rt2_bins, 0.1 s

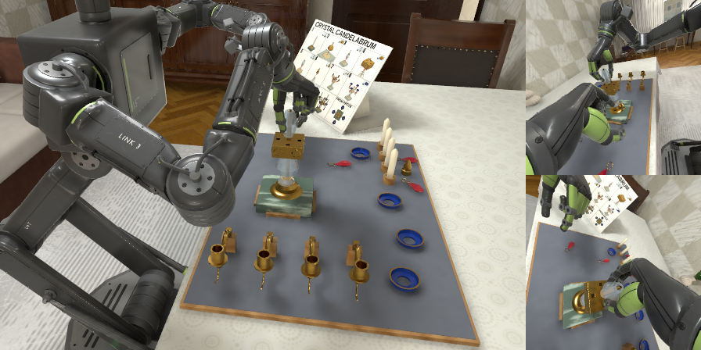R 429 -3 221, 0 0 -100, 58 81 0, 27, tips 14 24 124, 24 67 125, 6 65 125, -10 43 56, -22 41 51. L 324 173 208, -17 -50 -85, -54 77 -34, 32, tips 15 -15 124, 15 -79 126, 7 -44 74, -10 -41 66, -21 -39 60. Base. Camera 475 -827 616, -11 83 -54, 99 13 1

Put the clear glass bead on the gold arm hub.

0 129 128 126 128 128 128 222 128 128 128 128 128 128 128 128 128 128 128 128 128 128 128 128 128 128 128 128 128 171 128 128 128 128 128 128 128 128 128 128 128 128 128 128 128 128 128 128
